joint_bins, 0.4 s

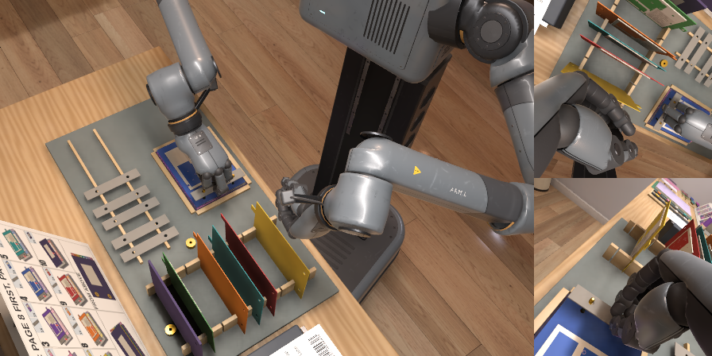R joints 18 66 -51 129 70 -44 -21, 394 -103 60, -4 7 -100, 25 97 6, 2, tips 18 39 122, 24 53 122, 6 62 125, -14 43 57. L joints 30 57 -23 125 99 -92 111, 432 85 257, -50 -79 -36, -34 -20 92, 5, tips 17 -36 124, 24 -58 124, 6 -58 124, -14 -58 121. Torso joints 728. Camera 903 357 1091, -47 -31 -83, -63 77 6

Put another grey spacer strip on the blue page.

128 124 125 123 127 129 125 0 128 128 128 128 128 128 128 128 128 128 128 128 129 127 127 127 128 128 128 14 128 128 128 128 128 128 128 128 128 128 128 128 128
